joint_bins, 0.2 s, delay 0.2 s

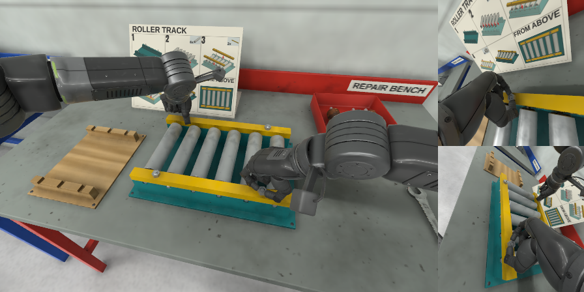R joints 101 38 -88 122 78 -58 26, 415 -12 71, 0 0 -100, 47 88 0, 5, tips 17 32 107, 18 60 107, 6 45 63, -10 43 56, -22 42 51. L joints 118 35 -114 87 68 -74 89, 637 235 70, 0 0 -100, -85 -53 0, 5, tips 18 -32 107, 18 -60 107, 6 -45 63, -10 -43 56, -22 -42 51. Torso joints 183. Base. Camera 161 18 459, 69 16 -71, 20 -98 -3

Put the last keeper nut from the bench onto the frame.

129 118 127 135 107 99 184 0 128 128 128 128 128 128 128 128 128 128 128 128 128 128 128 124 138 134 128 137 151 78 0 128 128 128 128 128 128 128 128 128 128 128 128 128 128 128 128 128 128 128
